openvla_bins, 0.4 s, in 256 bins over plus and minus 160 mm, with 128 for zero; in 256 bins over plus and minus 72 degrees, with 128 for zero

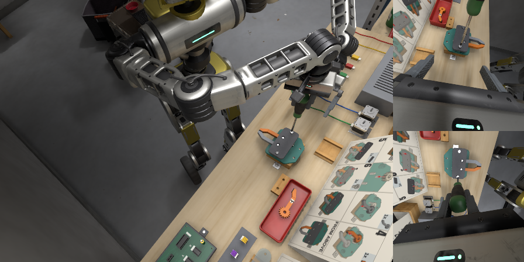R 299 -81 742, 14 47 87, -92 -26 30, 29. L 374 -86 869, -38 86 33, -76 -50 41, 110. Base. Camera 881, -15 -49 -86

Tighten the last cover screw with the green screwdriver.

127 128 128 115 84 49 0 128 128 128 128 128 128 255 128 128 128
